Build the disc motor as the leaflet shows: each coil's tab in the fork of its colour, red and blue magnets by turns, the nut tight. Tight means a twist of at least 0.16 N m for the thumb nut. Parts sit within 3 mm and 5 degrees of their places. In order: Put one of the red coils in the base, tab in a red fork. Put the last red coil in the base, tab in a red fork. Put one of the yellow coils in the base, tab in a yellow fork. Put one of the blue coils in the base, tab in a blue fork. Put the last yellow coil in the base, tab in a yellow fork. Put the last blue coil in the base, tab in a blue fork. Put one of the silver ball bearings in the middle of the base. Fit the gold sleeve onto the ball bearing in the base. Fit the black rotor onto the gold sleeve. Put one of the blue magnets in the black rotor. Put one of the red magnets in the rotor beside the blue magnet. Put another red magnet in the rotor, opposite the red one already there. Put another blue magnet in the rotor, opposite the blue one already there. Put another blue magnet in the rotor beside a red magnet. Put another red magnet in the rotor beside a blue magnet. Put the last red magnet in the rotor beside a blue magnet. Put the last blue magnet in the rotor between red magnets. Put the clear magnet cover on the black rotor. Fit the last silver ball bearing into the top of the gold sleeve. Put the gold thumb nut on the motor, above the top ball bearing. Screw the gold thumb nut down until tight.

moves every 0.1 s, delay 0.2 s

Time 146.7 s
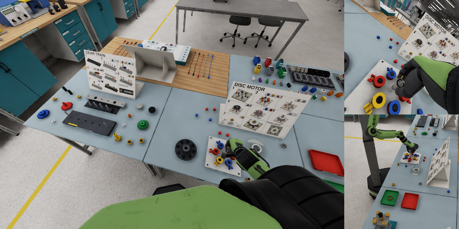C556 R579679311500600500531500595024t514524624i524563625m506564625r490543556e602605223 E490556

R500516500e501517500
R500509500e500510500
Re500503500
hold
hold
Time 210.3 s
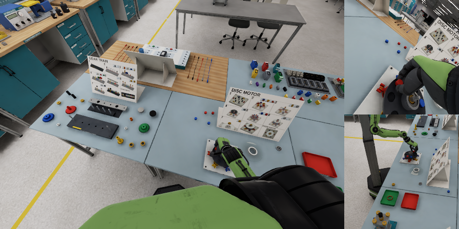C556 R570695319500600499523501597012t515531625i524559626m507558626r490543556e582621227 E490556

R500501500
hold
hold
hold
R500500499
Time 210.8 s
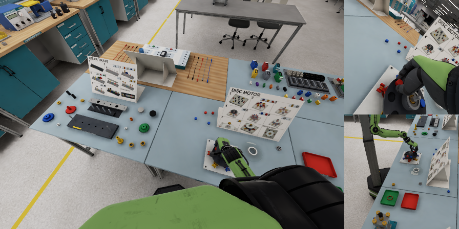C556 R570696319500600499523501597012t515531625i524559625m507558626r490543556e582621227 E490556

hold
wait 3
R500501500t500506498i500497499m500497498
Rt500501500i500499500m500499500
Rt500499500i500502500m500502500
Rt500498500i499503500m500503500
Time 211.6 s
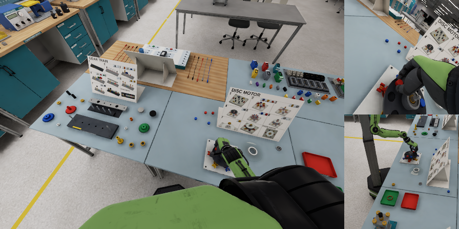C556 R570696319500600499523501597013t515530625i524559626m507558626r490543556e582621227 E490556

Rt500497500i500504500m500505500
R500500500t500495500i500506500m500509500r500499502
Rt500495500i500504500m500509500r500499505
Rr500499505
Rr500499505
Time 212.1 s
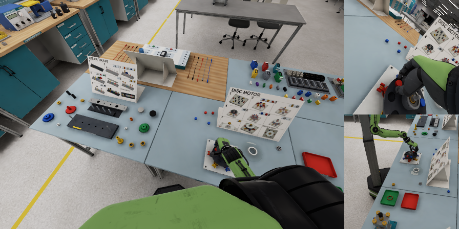C556 R570696319500600499523501597025t515526625i524566626m507566626r490542558e582621227 E490556

Rm500499500r500499505
Rt500503500m500498500r500498505
Rt500506499i500498499m500498499r500499503
Rt501510498i500496499m499496499r500500499
Rt501510498i500495499r500500497
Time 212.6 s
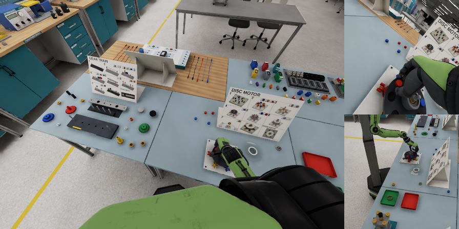C556 R570696318500600499523501597025t515527624i524566625m507567625r490540566e582621227 E490556

Rt500498501i500502501m500500501r500500501
hold
Rt499494501
Rt500497500
R500498501i500501500
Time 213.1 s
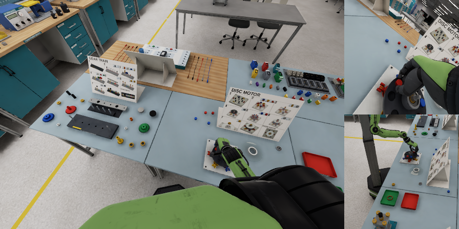C556 R570696319500600499523501597022t515528624i524565626m506566626r490540566e582621227 E490556

R499494502
R498491507501501500500t500501500
R497490515502502500500
R496491525502502500500t500494500i500506500m500506500
R496496532502502500500t500494500
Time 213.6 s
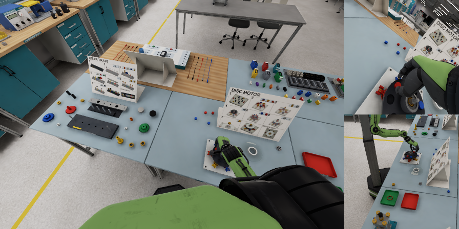C556 R569692322500600501524499597024t515527624i524566626m506566626r490540566e582622229 E490556

R496501537502502500500
R498504539501502500500
R500507539501502500500
R501509538500502500500
R502510537
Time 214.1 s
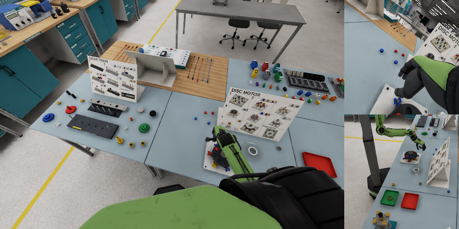C556 R568693342500600503528497596035t515522624i524572626m506572626r490540566e574627245 E490556

R503511537499502499500
R503511535
R502511531499501500500
R502510527499501500500
R502508525
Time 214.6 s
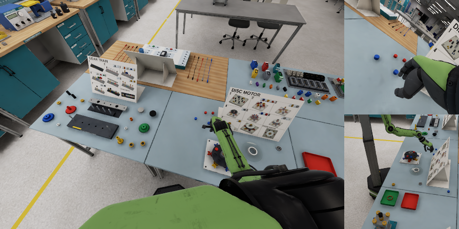C556 R568700360500600501531499595035t515522624i524572626m506572626r490540566e566627266 E490556

R502507521499500500500
R501508517
R501508513
R501508509
R501508506
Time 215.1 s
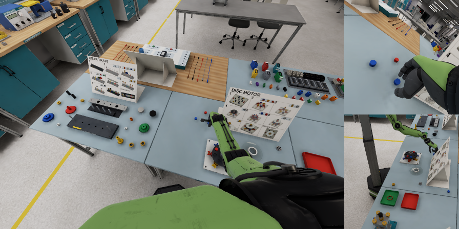C556 R569705371500600500531500595035t515522624i524572626m506572626r490540566e561622282 E490556

R501507504500499500500
R500506502
R500504500
R500502499e500502500
Re501503499
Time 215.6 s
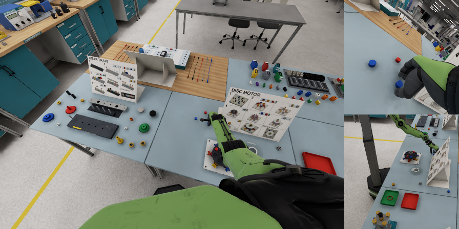C556 R569708373500600500530500595035t515522624i524572626m506572626r490540566e559619288 E490556

R500500500
hold
hold
Rt500505500i500494500m500494500
hold
Rt500505500i500494500m500494500
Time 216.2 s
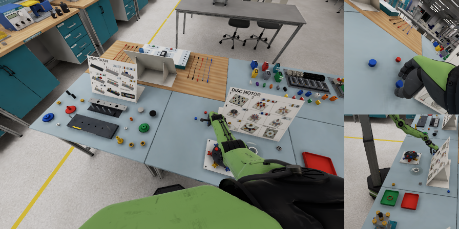C556 R569708373500600500530500595035t515522624i524572626m506572626r490540566e559619288 E490556

Rt500504500i500493499m500494499
Rt500504500i500494499m500494499
Rt500504500i500494500m500494500
Rt500504500i500496500m500495500
Rt500504500i500496500m500495500
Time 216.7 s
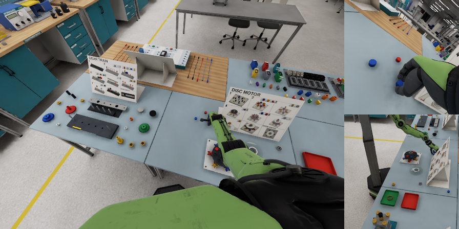C556 R569708373500600500530500595018t515529624i524562625m506562625r490540566e559619288 E490556

Rt500499500i500495500m500501500
Rt500502499i500499500m500498499
Rt500508498i499498499m500496498r500500499
Rt501513496i499497498m499494497r500500497
Rt501512497m499495498
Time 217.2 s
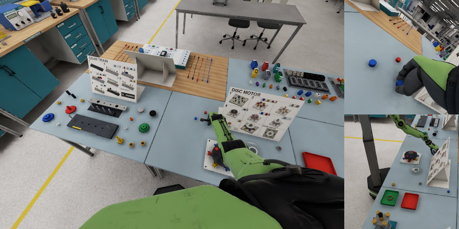C556 R569708373500600500530500595015t515529625i524558626m507560626r490540566e559619288 E490556

R500499500i499496498r500500497
R500497499i499495498m500495498r500500497
R500495498
R500492495500501500500r500500497
R500491490
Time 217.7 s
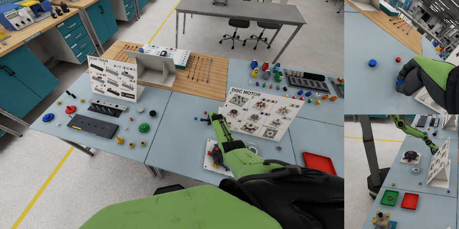C556 R569707373500600500530500595012t515531624i523559625m506559625r490541562e559620286 E490556

R499492483i499495499r500501497
R498492477
R497492473501499500500
R497492471501498500500t500511497i499494498m500494498r500501498
R497492469501498500500t500513496m500493497
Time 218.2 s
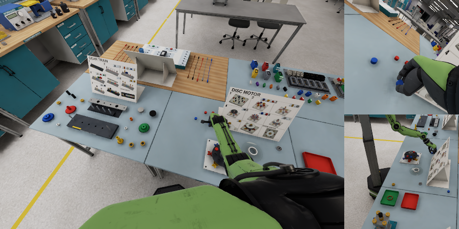C556 R569703364500600500531500595012t515531624i524558625m506559625r490541558e564626271 E490556

R496491467501497500500t501514496i499493498m500492497
R496488465502497499500r500501499
R495484465502496500500
R495483466502496500500
R495484467501496500500
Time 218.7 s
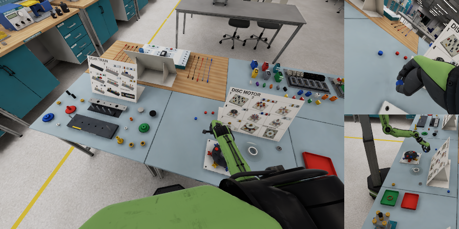C556 R567697347501600503526497597012t515531624i524558625m507559625r490543556e572628249 E490556

R494487466500496500500
R495491466500496500500
R497494467499497500500
R499496469499498500500
R500500473498498500500t501510497i499496498m499495497
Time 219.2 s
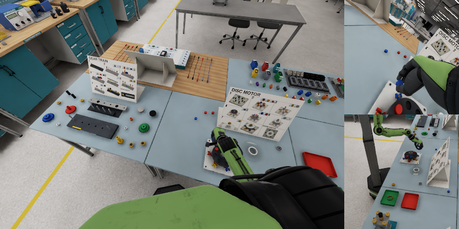C556 R565689329501600505519495598012t515531624i524558625m507559625r490543556e580623231 E490556

R500503477498498500500
R500504480
R500504483499499501500m500495498
R501504486
R501504488498500500500
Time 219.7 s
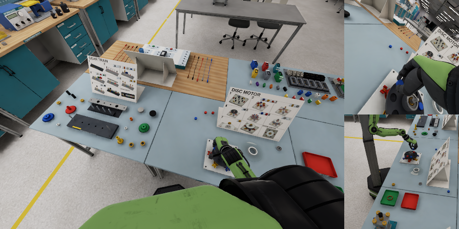C556 R566690316500600502515498599012t515531624i524558625m506559625r490543556e584619222 E490556

R501505490
R500505493499499500500
R500506495
R500505497
R500503499
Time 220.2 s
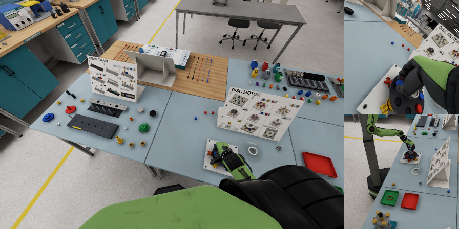C556 R566692310500600500514500599012t515531624i524558625m506559625r490543556e584618219 E490556

R500502500
hold
R499500500
hold
hold
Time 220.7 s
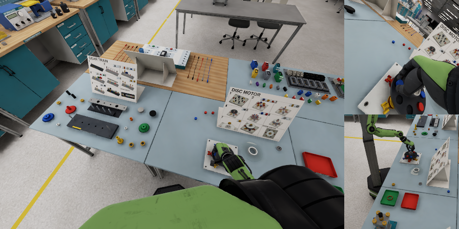C556 R566694310500600500514500599012t515531624i524558625m506559625r490543556e584618219 E490556

R500500500
hold
R500501500
R499502499
R499502499
R500502500
hold
R499501500
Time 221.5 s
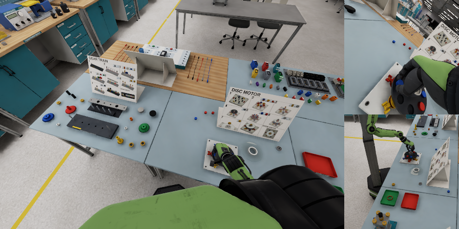C556 R566694310500600500514500599012t515531624i524558625m506559625r490543556e583618219 E490556

R499501500
R500501500
hold
hold
Rt500507499i499496499m500496499
Rt500502500i500499500m500499500
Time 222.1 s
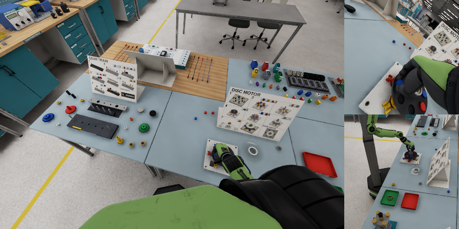C556 R566695310500600500514500599012t515531624i524558625m506559625r490543556e583619219 E490556

Rt500499500i500501500m500501500
Rt500498500i500502500m500502500
Rt500497500i500504500m500503500
hold
Ri500504500m500504500r500499501
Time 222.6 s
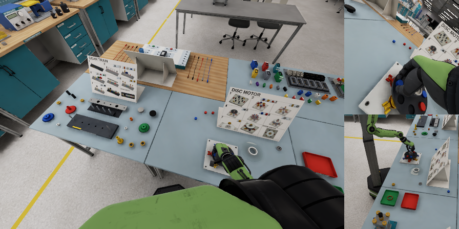C556 R566695310500600500514500599017t515529625i524561625m506561626r490543556e583619219 E490556

Rt500501500r500498505
Rt500501500i500502500r500499505
Rr500500506
Rr500499505
hold
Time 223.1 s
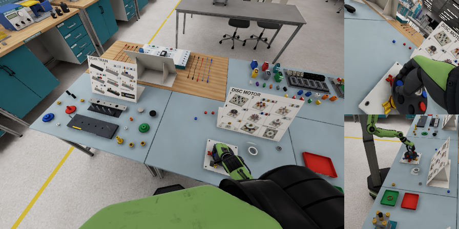C556 R566695310500600500514500599021t515528625i524565625m506565626r490542561e583618219 E490556

hold
R499495501
R498490504
R496485513501501500500r500500501
R494483523501503499500t500497500i500504500m500504500
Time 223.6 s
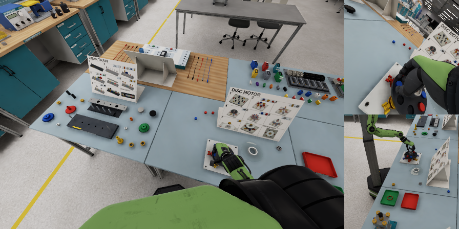C556 R566693310500600500514500599022t515528625i524565625m506565626r490540564e583618220 E490556

R492486535501503499500t500493500i500507500m500507500r500500501
R490491543501503499500i500507500r500500501
R489493545501503500500
R488491545500503500500
R488488544500502500500
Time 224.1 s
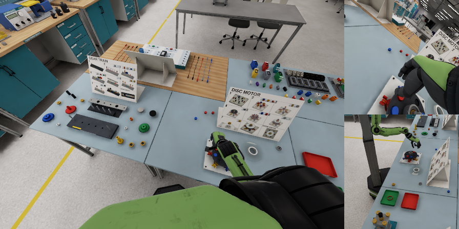C556 R561687329501600502520498598035t515522625i524572625m507572626r490540566e576625234 E490556

R488486545
R488485545500501500500
R489485544
R489486543500500500500
R489485544500499500500
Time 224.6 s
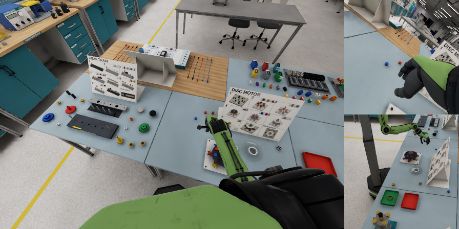C556 R555680353501600501522499598036t515522625i524572625m507572626r490540566e565629256 E490556

R488483543500498500500
R487482541500498500500
R487482536499498500500
R489484530499498500500
R493488521
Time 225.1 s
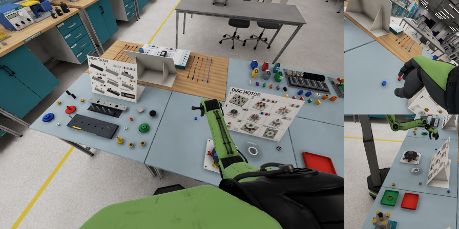C556 R548671376500600500519500598036t515522625i524572625m507572626r490540566e556625279 E490556

R496492513500499500500
R498496506
hold
hold
R500502500
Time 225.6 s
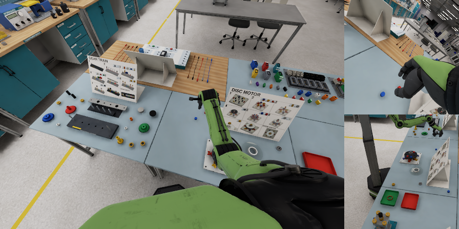C556 R546667382500600499517501598036t515522625i524572625m507572626r490540566e553622286 E490556

R500506500e500507499
R500512500e500514499
R500518500e500520499
R500523500e500522499
R500527500e500523499
R499528500e499523499
